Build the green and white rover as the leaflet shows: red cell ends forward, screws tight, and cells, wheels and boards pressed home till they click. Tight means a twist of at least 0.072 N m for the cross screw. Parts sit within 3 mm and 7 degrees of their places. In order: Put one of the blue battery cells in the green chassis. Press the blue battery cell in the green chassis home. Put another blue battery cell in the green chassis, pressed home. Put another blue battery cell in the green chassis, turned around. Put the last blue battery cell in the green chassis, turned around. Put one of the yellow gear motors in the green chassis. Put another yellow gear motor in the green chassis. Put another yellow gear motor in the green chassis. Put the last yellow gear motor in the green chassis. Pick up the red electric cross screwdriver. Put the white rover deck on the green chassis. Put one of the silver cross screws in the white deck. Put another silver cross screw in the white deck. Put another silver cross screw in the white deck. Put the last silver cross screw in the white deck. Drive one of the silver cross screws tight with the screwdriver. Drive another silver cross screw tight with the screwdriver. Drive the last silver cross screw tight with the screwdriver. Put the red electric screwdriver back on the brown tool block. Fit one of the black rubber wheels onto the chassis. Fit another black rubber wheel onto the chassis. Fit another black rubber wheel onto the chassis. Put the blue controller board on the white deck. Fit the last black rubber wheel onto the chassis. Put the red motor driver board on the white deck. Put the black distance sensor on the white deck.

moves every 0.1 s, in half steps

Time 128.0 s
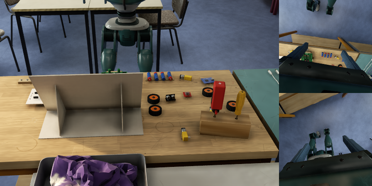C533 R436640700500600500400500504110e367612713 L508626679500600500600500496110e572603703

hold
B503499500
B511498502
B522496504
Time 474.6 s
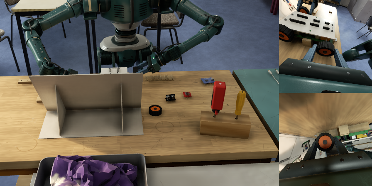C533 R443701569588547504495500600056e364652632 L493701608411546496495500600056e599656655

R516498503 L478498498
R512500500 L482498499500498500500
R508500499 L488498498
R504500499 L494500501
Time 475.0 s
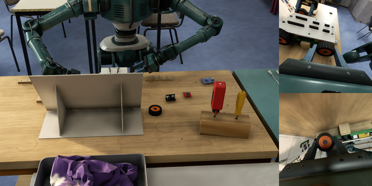C533 R446701570588547504496500600056e365652632 L489701608411546495495500600056e597656652

hold
hold
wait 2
L498502500
L496502499
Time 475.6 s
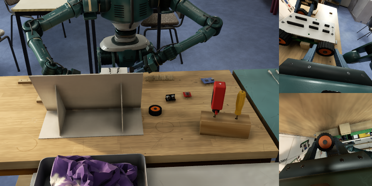C533 R446701570588547504496500600056e365652631 L488701608411546495495500600056e597656652

L494502501
L494500499e495494491
L492500499
L492500499
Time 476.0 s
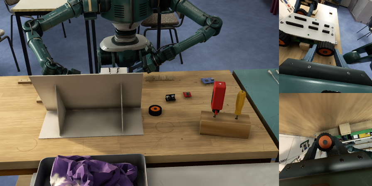C533 R446701570588547504496500600056e365653631 L487701608411546495495500600056e596655651

L494500499
hold
hold
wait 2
L498500500
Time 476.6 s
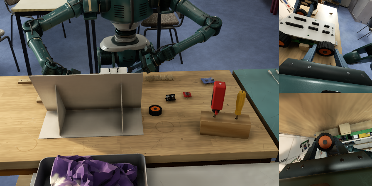C533 R446701570588547504496500600056e365653631 L487701608411546495495500600056e595655650

L496500499
L494500499
L492502501
L492502501
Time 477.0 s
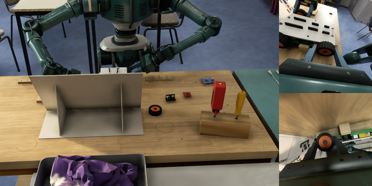C533 R446701570588547504496500600056e365653631 L486701607411546495495500600056e595655650

L492502501
R500500500 L490502500
hold
L489502502
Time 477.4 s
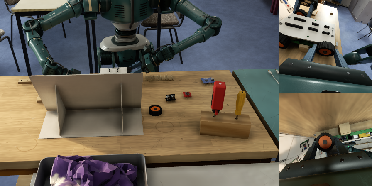C533 R447701570588547504496500600056e365653631 L485701607412547495494500600056e595655649

hold
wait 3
L494502501
L500502502
L506502501
